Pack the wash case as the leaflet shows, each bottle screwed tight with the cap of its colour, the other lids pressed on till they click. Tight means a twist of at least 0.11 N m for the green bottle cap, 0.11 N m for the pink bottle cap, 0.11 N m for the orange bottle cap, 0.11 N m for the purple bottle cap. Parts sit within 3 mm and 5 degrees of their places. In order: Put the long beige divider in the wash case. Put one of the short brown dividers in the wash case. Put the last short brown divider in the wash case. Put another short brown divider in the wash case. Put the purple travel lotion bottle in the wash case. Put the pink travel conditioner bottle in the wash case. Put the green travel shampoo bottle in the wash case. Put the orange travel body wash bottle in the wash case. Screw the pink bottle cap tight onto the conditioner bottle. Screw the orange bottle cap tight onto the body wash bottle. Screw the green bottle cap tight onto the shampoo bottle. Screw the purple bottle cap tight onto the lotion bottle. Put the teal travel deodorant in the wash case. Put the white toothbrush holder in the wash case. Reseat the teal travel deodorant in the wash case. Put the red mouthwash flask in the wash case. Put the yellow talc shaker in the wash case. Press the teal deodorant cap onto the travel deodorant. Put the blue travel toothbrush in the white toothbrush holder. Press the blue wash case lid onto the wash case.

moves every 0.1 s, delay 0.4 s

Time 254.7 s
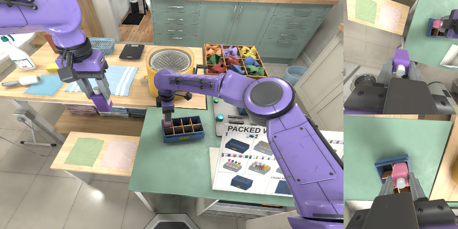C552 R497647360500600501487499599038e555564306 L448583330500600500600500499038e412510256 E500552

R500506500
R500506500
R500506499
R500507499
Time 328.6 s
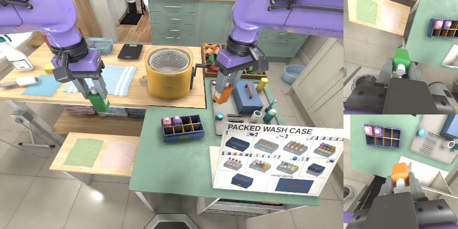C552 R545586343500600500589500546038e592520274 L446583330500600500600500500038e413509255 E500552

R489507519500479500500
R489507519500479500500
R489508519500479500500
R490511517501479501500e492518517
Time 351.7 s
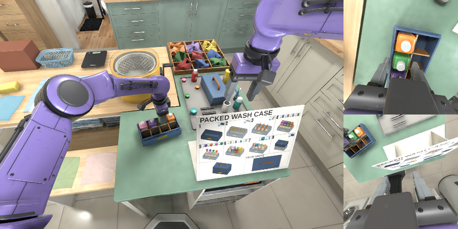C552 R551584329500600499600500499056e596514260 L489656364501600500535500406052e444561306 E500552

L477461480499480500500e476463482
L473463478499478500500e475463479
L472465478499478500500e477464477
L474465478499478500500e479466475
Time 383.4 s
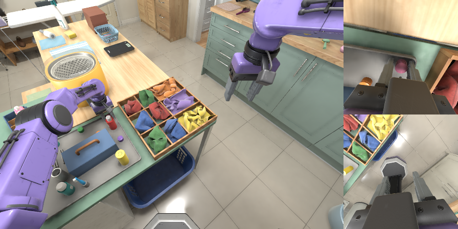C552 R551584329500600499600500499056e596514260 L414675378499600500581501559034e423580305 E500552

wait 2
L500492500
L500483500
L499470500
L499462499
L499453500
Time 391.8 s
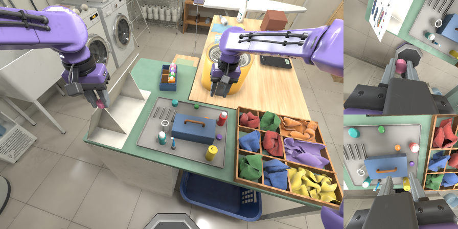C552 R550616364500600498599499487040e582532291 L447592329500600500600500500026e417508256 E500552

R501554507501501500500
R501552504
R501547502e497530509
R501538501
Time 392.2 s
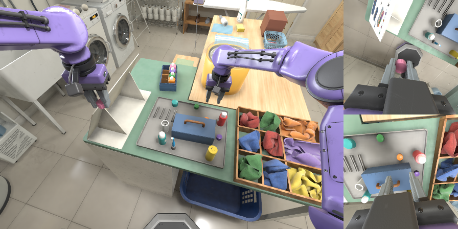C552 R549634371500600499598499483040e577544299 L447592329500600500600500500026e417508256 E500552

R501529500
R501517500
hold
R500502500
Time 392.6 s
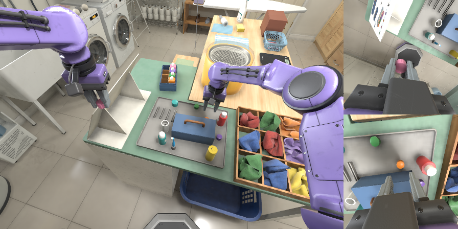C552 R550651373500600499598499482040e574555303 L447592329500600500600500500026e417508256 E500552

hold
hold
R500501500
R500502500
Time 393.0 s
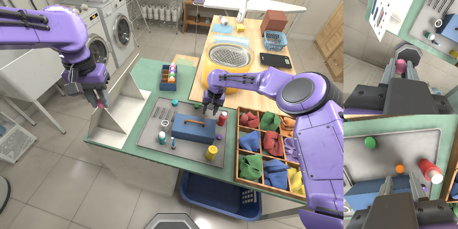C552 R550657373500600500598500482040e574559305 L447591329500600500600500500026e417508256 E500552

R500504500
R500506500
R500507500
R500507500
R499507500
R499508500500501500500
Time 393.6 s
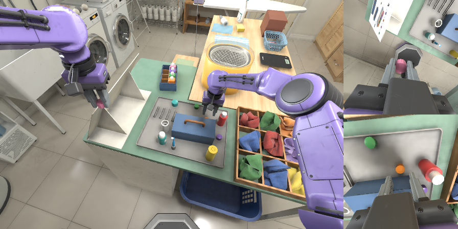C552 R550658373500600500598500482040e574560305 L447591329500600500600500500026e417508256 E500552

R499508500
R500507500
R500506500
R500507500
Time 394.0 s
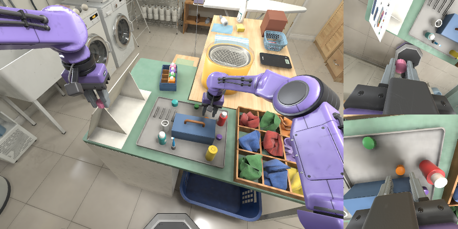C552 R550661373500600500598500482040e573562305 L447591329500600500600500500026e417508256 E500552

R500507500
R500507500
R500506501
R500506500
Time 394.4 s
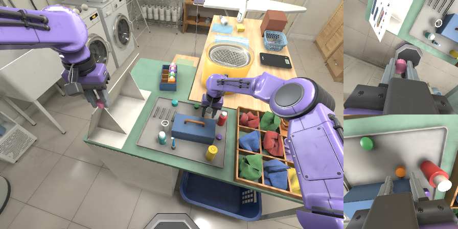C552 R550663373500600500598500481040e573563306 L447591329500600500600500500026e417508256 E500552

R500507500
R500508499
R500508500
R500507500
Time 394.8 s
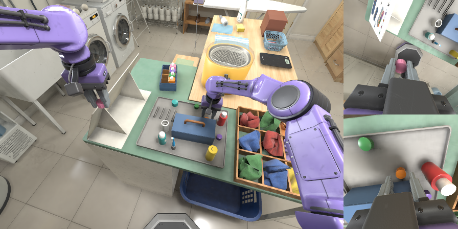C552 R550665373500600500598500481040e572565306 L447591329500600500600500500026e417508256 E500552

R500507501500501500500
R499507500
R499508500
R500507500
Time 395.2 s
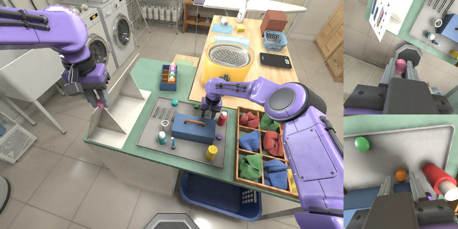C552 R550668373500600500598500481040e571567306 L447591329500600500600500500026e417508256 E500552

R500507500
R500507500
R500508500
R500507501
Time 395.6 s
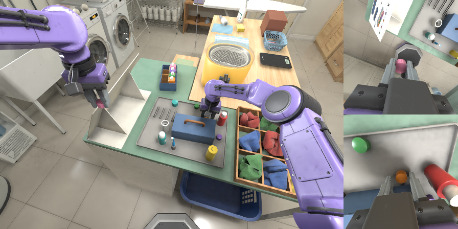C552 R549671373500600499598500480040e571570306 L447591329500600500600500500026e417508256 E500552

R500505501
hold
hold
hold
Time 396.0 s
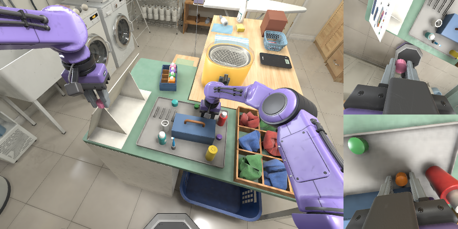C552 R549673373500600499598500480040e570572307 L447591329500600500600500500026e417508256 E500552

R500500500500500500460
hold
hold
hold
hold
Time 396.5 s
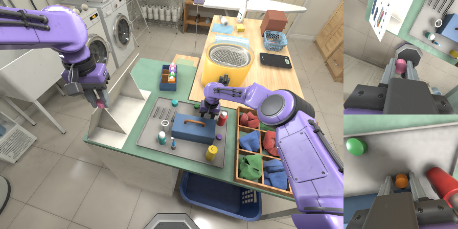C552 R549674373500600500598500480040e570573307 L447591329500600500600500500026e417508256 E500552

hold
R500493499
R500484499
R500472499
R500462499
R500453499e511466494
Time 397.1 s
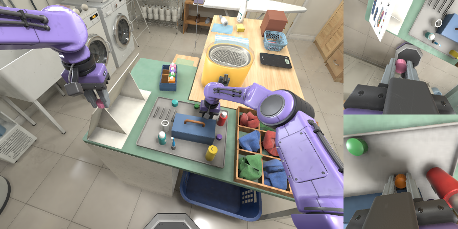C552 R549674373500600499598500480026e570573307 L447591329500600500600500500026e417508256 E500552

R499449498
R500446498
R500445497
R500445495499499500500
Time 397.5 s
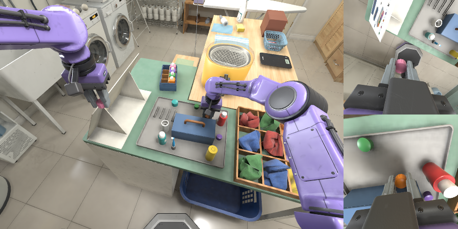C552 R549665373500600500598500480027e571566306 L447591329500600500600500500026e417508256 E500552

R500445493499498500500
R500446490500497500500e511468485
R499447488500496500500
R498447486500496500500
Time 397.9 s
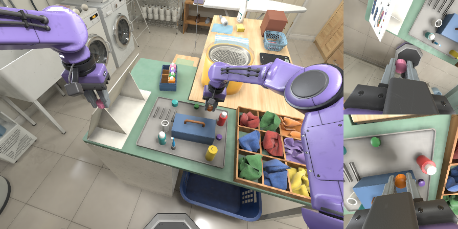C552 R549646373500600500598500480026e574554303 L447592329500600500600500500026e417508256 E500552

R497447486499496500500
R498446485499496500500
R499447483499495500500
R501454475499495500500e514474476
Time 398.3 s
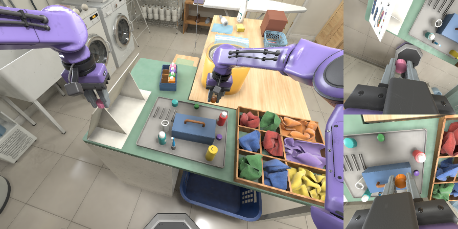C552 R549628369500600501599500484026e578542298 L447591329500600500600500500026e417508256 E500552

R503462467499496500500e518475472
R505470459499496500500e522475468
R505475454499496500500e522476464
R505479450499496500500e523478462
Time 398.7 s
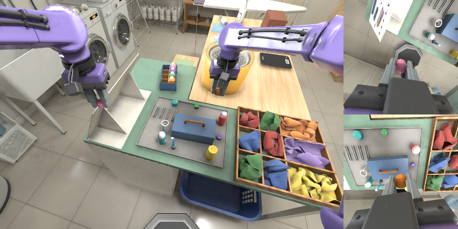C552 R549609364500600501599500489026e580531291 L447591329500600500600500500026e417508256 E500552

R505481449499496500500e523481461
R505483451e521485463
R505484456499497499500e519488466
R504487464499497499500e515492472
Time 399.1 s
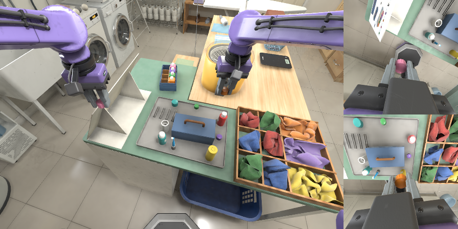C552 R550599350500600501600500494026e587522280 L447591329500600500600500500026e417508256 E500552

R503490472
R502495483
hold
hold
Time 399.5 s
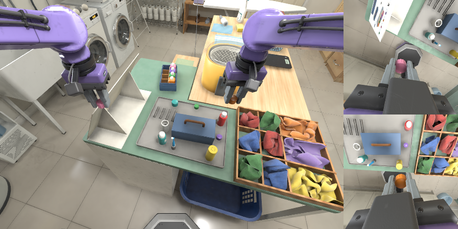C552 R552593334500600501600500497026e595517267 L447591329500600500600500500026e417508256 E500552

hold
hold
B500500504
B500500510
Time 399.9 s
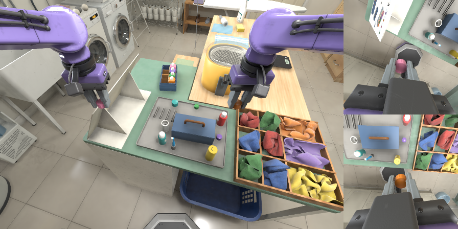C552 R552591328501600500600499499026e598515261 L447591329500600500600500500026e417508256 E500552

B500500519
B500500526
B500500534
B500500540
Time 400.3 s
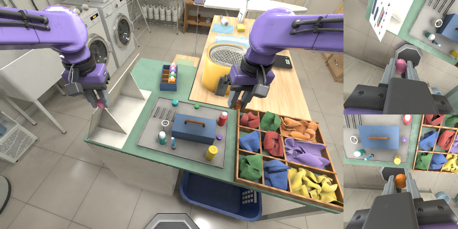C552 R552591328501600500600499499026e598515261 L447591329500600500600500500026e417508257 E500552

R499500500 L499500499 B500500547
B500500553
B500500559
R499499500500499500500 B500500564
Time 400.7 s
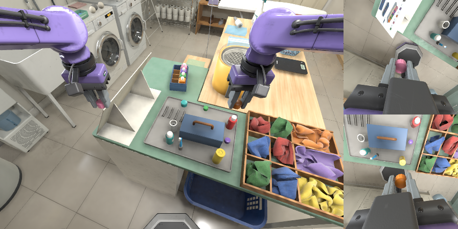C552 R552591328501600500600499499026e598515260 L447591329500600500600500500026e417508257 E500552

L499500500 B500500569
R499500500 B500500574
L499500499 B500500577
B500500580
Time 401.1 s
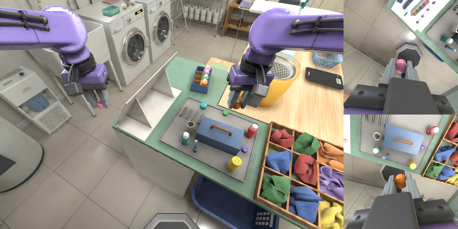C552 R552592328501600500600499499026e598515259 L447591329500600500600500500026e417508258 E500552

B500500583
B500500585
B500500586
B500500586
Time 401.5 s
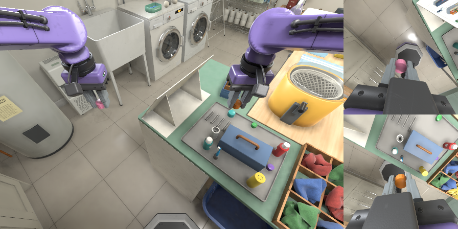C552 R552592328501600500600499500026e599515259 L447592329500600500600500500026e418508258 E500552

B500500586
B500500585
B500500583
B500500581
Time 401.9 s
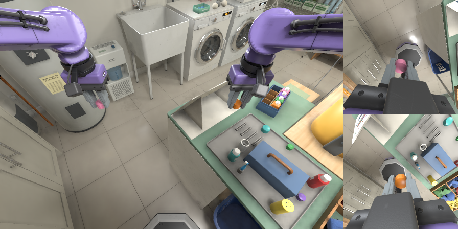C552 R552592329501600500600499500026e599515258 L447592329500600500600500500026e418508258 E500552

B500500578
B500500574
B500500570
B500500565
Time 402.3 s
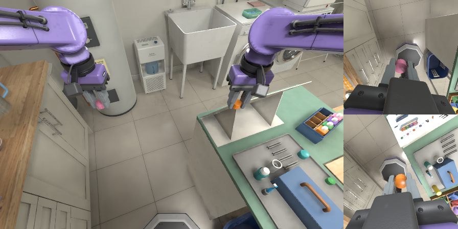C552 R552592328501600500600499500026e599515259 L447592329500600500600500500026e418508258 E500552

B500500560
B500500554
B500500547
L501499500 B500500541
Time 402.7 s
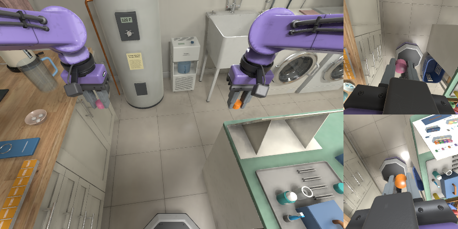C552 R552592329501600500600499500026e599515259 L447592329500600500600500500026e418508258 E500552

B500500534
R501500499 B500500527
L501500500 B500500519
B500500512
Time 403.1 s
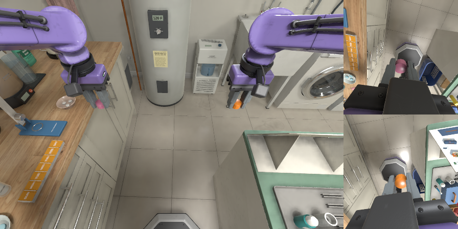C552 R552592329501600500600499500026e598515260 L447592329500600500600500500026e417508257 E500552

R502500500 L501500501
B504500500
B510500499
R500500501 B518500499
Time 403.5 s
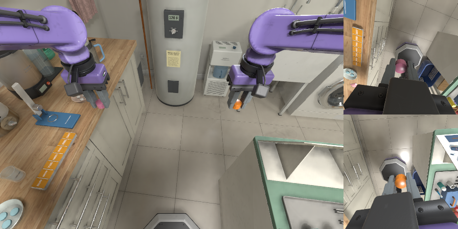C552 R552592328501600500600499500026e598515261 L447591329500600500600500500026e417508256 E500552

B525500499
R499501503499501500500 B532500500
L500501502 B538500500
B544500500
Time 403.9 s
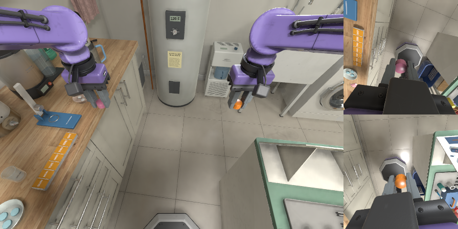C552 R552591329501600500600499500026e598515261 L447591329500600500600500500026e417508256 E500552

B549500499
B555500499
B560500499
B564500500
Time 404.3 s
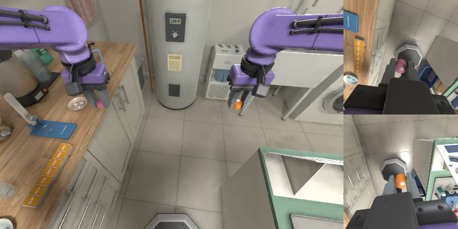C552 R552591328501600500600499499026e598515259 L447591329500600500600500500026e417508254 E500552

L500501502 B567500500
B570500499
B572500499
B573500499
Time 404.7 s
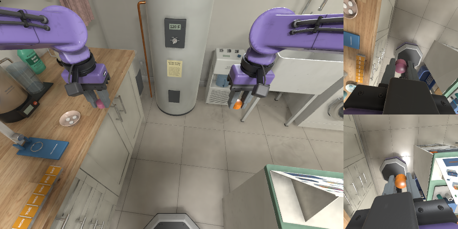C552 R552591328501600500600499499026e597515258 L447591329500600500600500500026e417508253 E500552

B574500499
B574500499
B574500500
B572500500
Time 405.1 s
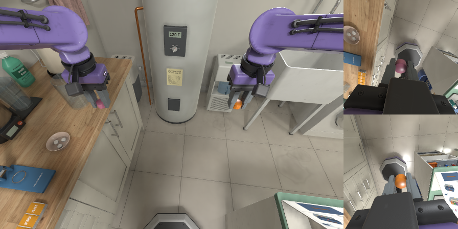C552 R552591328501600500600499499026e597515258 L447591329500600500600500500026e417508252 E500552

B570500499
B568500499
B565500499
B560500500
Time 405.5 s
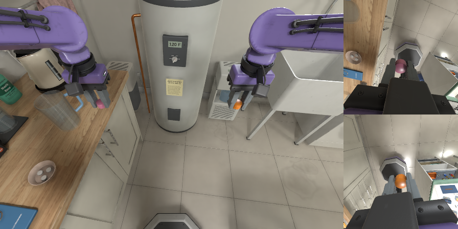C552 R552592328501600499600499499026e597515257 L447591329500600500600500500026e417508252 E500552

B555500500
B550500500
B545500499
B539500499
